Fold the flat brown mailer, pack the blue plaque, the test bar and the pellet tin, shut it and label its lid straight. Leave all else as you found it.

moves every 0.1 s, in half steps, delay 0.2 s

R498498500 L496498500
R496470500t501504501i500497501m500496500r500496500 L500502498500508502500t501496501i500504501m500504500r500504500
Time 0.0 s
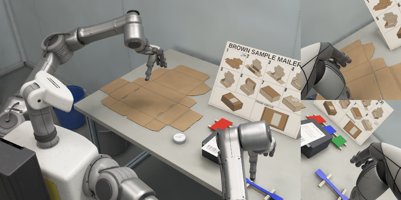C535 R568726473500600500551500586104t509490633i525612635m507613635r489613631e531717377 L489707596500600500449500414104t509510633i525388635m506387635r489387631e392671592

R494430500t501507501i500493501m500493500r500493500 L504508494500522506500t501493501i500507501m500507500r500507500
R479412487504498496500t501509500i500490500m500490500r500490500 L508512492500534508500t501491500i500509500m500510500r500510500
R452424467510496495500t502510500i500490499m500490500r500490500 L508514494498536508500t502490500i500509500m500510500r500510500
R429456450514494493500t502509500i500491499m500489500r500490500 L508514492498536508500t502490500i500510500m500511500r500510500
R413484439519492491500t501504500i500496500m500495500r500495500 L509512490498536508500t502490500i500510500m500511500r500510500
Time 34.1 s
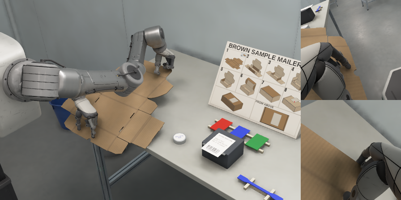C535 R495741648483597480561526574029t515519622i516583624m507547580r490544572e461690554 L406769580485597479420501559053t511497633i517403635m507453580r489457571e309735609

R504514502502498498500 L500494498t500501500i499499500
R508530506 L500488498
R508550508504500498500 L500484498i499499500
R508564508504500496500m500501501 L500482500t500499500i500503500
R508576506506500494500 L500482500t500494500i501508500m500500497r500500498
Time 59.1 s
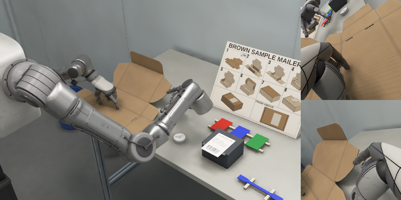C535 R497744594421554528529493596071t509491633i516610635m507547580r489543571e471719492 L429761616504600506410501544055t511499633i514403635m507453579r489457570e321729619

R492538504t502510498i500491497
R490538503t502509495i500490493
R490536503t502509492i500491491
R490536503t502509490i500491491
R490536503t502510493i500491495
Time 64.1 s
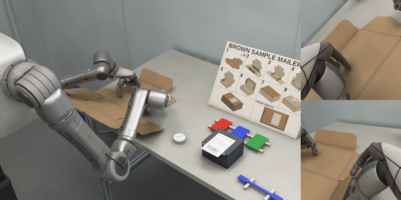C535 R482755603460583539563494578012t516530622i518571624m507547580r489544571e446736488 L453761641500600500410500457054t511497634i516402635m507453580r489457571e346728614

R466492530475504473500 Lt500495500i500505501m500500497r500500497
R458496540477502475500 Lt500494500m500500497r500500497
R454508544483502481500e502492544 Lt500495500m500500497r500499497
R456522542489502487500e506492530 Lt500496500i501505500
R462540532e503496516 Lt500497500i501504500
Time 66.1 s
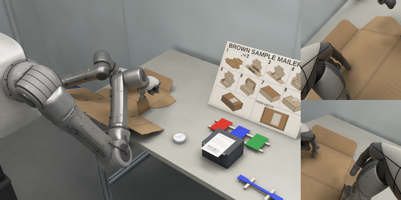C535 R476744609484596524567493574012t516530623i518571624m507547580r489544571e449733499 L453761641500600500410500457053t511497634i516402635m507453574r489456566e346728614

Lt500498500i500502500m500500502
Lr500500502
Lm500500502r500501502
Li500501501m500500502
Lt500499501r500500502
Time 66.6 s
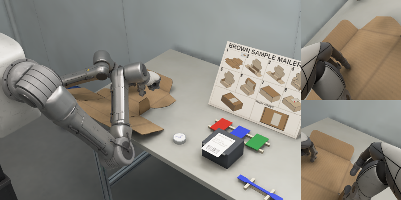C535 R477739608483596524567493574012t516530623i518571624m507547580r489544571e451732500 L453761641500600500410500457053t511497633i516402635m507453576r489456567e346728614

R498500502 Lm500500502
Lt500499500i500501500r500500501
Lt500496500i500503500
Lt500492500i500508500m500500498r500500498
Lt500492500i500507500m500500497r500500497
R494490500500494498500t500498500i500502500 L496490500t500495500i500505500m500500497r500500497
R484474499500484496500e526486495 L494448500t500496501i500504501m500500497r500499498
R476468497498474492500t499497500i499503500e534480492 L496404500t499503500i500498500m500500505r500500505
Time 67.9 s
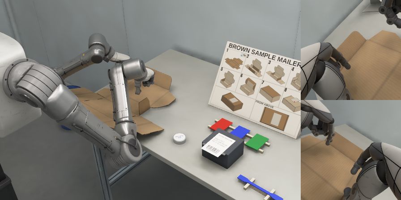C535 R471735607486597518545490589018t516526623i517575624m507547580r489544571e458729498 L451738642502600495410500457052t511496634i516402636m507453580r489457571e348724619

R468502492496464492500t500498500i500502500 L448480537465502482500
R468500492497464490500t499495500i499504500 L450488535465502482500
R468500492497462490500t500498500i500501500 L450492535465504482500
R468500492499462490500t499495501i500504501 L450494535465504482500
R468500492498464492500t500498500i500502500 L450494535465502482500
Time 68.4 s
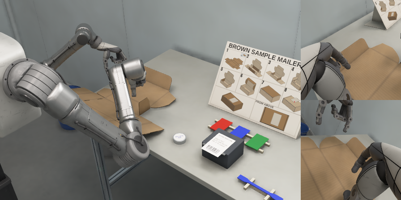C535 R463735605491599511513490599027t515521623i516581624m507547580r489544571e465724495 L440731650517592466408502460052t511496634i516402636m507453580r489457571e338724623

R468500492496464492500t499496503i500505503 L452496535467502482500
R470502492497464490500t499497503 L452498535467504482500
R468502492497462490500t499494506i500506506 L450500533465504482500
R468504490497462490500t500498502i500501502 L450508535465502480500
R468506490496464492500t499496504i500503504 L452522533465502480500
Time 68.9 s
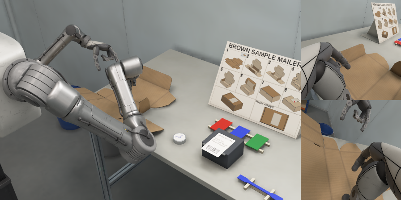C535 R456736603497600506480493598035t514515626i516587627m507547580r489544571e471719494 L428730658528574439408504462052t511496634i516402636m507453580r489457571e329724625

R468514492496464492500t500498501i500501501 L461550526473502487500
R468524492497464490500t499495504i500505504 L473582515484502493500
R474546493498470492500t500499501i500501501 L486580503
R484574495500480496500t499497503i500504503 L496544498498500500500
R492580496500490498500t499495502i500506502
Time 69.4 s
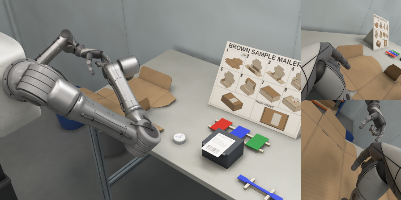C535 R448740601505600504449499586044t512509632i516593633m507547580r489544571e476714497 L419741664535554424408507462052t511496634i516402636m507453580r489457571e325725625

R496556496t499494502
R498536498500500500500 L498498498502500500500
R498528498 L498498498
R498528498
R500528498
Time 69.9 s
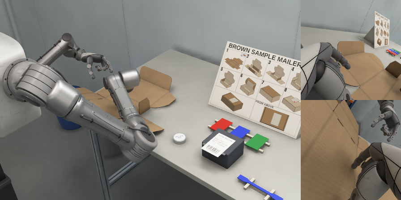C535 R446756601506600503443501582053t511503634i516599635m507547580r489544571e472718495 L418745664535554424408507462052t511496634i516402636m507453580r489457571e325725624

R500522498
R498514498
R498510498
R500510496
R500514496
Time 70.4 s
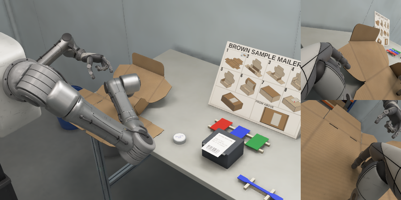C535 R446761601506600504443500582053t511503634i516598635m507547580r489544571e470720494 L418744664535554424408507462052t511496634i516402636m507453580r489457571e325725624

R500518496t500500499e490510501
R500520496
Ri501501501
hold
hold
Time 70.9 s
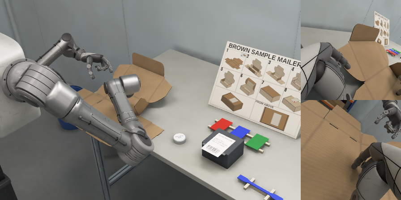C535 R446761601506600505443499582054t511502633i516598635m507547580r489544571e469720494 L418744664535554424408507462052t511496634i516402636m507453580r489457571e325725624

hold
Rt500501501 L500516498t500498500i500502500
Ri501502500 L500534498t501495498i500506498
L500542496t502492494i500509494
L502540496t502490491i500510491
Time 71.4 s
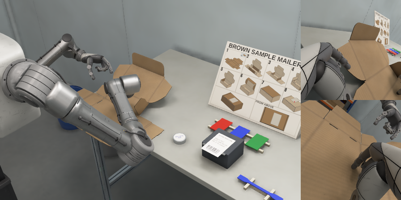C535 R446761601506600505443499582054t511503634i516598636m507547580r489544571e469720494 L418747664535554424408507462050t511495634i516403636m507453580r489457571e325725624

Rt500502500i501502500 L502542496t502490490i500509490
Rt500506500i501496500m500500498r500500499 L504542496t502490494i501509494
Rt500508500i501493500m500500496r500500497 L504542496t502491497i501509497
Rt501508500 L504538492i501510500
Rt500507501i500495501m500500497r500500497 L511524487t501496500i501505500
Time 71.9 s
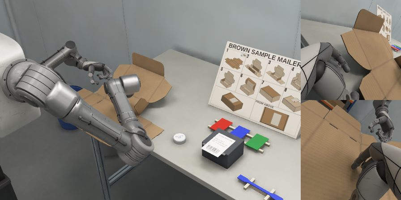C535 R446761601506600505443499582054t511503634i516598635m507547579r489544571e469720494 L419758663535554423408507463026t515479623i517420623m507453580r489457571e327726623

R502514496t500505501i500497501m500500497r500500497 L521510479t500497500i500504500
R504478498498504500500r500501497 L529502474t501496500
R510440501500508498500t500503500i501498500r500500499 L529502474500498500500t501496500i500502500
R513428511508518498500t500498500i501503500m500500506r500499505 L521500477t500499500
R515448515514528499500 Lt500496499i501506498m500500498r500498501
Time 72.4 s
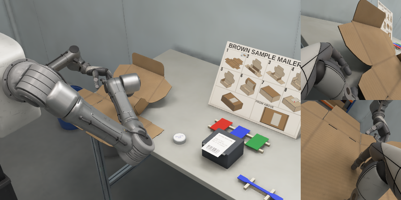C535 R447756602506600505445499584049t511506634i516595636m507547574r489544566e471719494 L423762660537555425408507461014t516471622i518428623m507453580r490458569e330728620

R519472517516532499500 Lt500492498i501510497m500500496r500499498
R519484519516532497500 Lt500493498i501508497
R517490525516534497500 Lt499502501i499495502m500500502r500500503
R517492527516534497500 Lm500500502r500500503
R515494525516534497500 Li499494502m500500502r500500504
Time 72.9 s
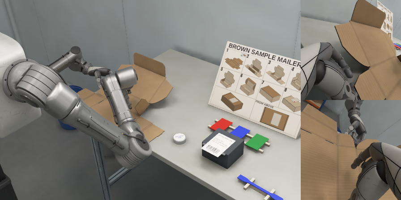C535 R452748607510598515469488594054t511503634i517599636m507547580r489543571e464725493 L426762658536555425408508461005t517465621i519435622m507453577r489458568e331729619

R517496523516534497500 Lm500500502r500499503
R519498523516534497500 Lr500498503
R519498525516534497500 Lr500498503
R517496525516534497500 Lr500498503
R517496525516534497500
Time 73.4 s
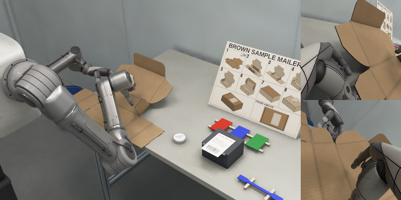C535 R456746613516596524495477597054t511503634i517599636m507547580r489543571e454732495 L425762658536555425408508461012t516469622i518429624m507453580r489457571e330729619

R519498527516534497500t500501500i500499500
R521504527516534497500t500507500i500494500m500500498r500500499e447516523 Lr501499501
R524522529514528495500t500500499i500500499m500500501r500500501e477506517
R526540531510522497500t500504500i500496500m500500499r501500500e503496516 Lr501499500
R525542527496514508500t500497500i500503500m500500501r500500501e523486527
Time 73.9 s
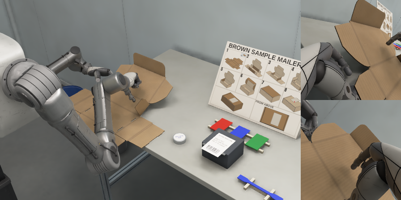C535 R462746621526592530523464591048t511507634i517595636m507547579r489543571e438738500 L425762658536555425408508461012t516470622i518429624m507453580r489456573e330729619

R517532521483506517500e534478540
R513526515475500523500e538474546 Lt500499500
R511524511473498525500t500498500
R509524511473500527500
R507524510473500525500e540464546
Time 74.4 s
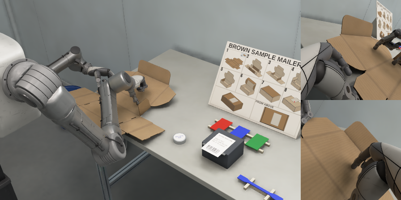C535 R467757626515598516534480592052t511504634i517598636m507547580r489543572e445733510 L426762658536555425408508462012t516469622i518429624m507453580r489456572e330729619

R506520506481500517500e540468532 Lr500499500
R506516502489500509500e531478516 Lr499500500
R502514500494500506500t500503500i500497500r500500499e514488509 Lr500501500
R502516498496500504500t500508500i500493500m500500497r500500497 L498504496498500502500
R502516496498500502500t500509500i500492500 L499492488506492506500r501500500
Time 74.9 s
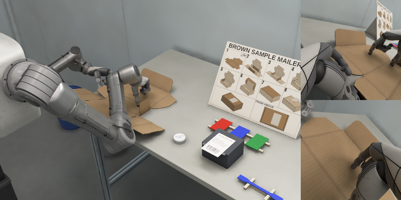C535 R467761628501600501535499594054t511502634i517598636m507547580r489543572e452727517 L425762658536555425408508462012t516469622i518429624m507453580r489456572e330729619

Rt500507500i500494500m500500496r500500497 L499478482513482511500
Rt500505501i500496501m500500497r500500497 L503472480519476513500
Rt500504501i500497501m500500497 L505474482523472513500t500500499e481530447
Rt500502500i500498500r500501498 L507480484523472513500
Ri500499500m501500500r500501500 L507484484521472513500
